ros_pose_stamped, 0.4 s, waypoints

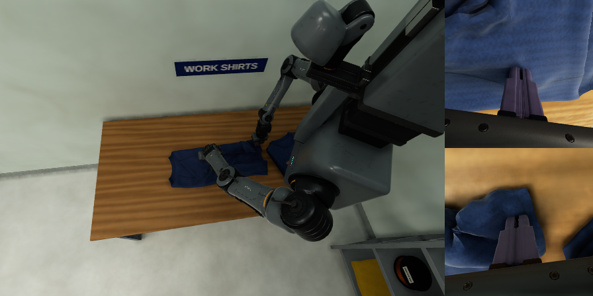R 203 -309 30, 0 0 -100, -79 -61 0, 3. L 492 -42 35, 39 -1 -92, 75 59 31, 2. Base. Camera 243 425 1271, 11 -43 -89, -91 -40 8
right_pose: {position: {x: 0.2029, y: -0.3086, z: 0.0297}, orientation: {x: -0.898, y: 0.439, z: 0.000, w: 0.001}}
right_gripper: {position: 0.0035}
left_pose: {position: {x: 0.4922, y: -0.0424, z: 0.0353}, orientation: {x: 0.444, y: 0.873, z: 0.086, w: 0.180}}
left_gripper: {position: 0.0016}
base: {forward: 0.0000, left: 0.0000, turn_left: 0.000}

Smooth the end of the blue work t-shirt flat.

right_pose: {position: {x: 0.2029, y: -0.3096, z: 0.0261}, orientation: {x: -0.898, y: 0.439, z: 0.000, w: 0.001}}
right_gripper: {position: 0.0067}
left_pose: {position: {x: 0.4932, y: -0.0428, z: 0.0324}, orientation: {x: 0.444, y: 0.873, z: 0.086, w: 0.180}}
left_gripper: {position: 0.0058}
base: {forward: -0.0001, left: -0.0001, turn_left: 0.000}
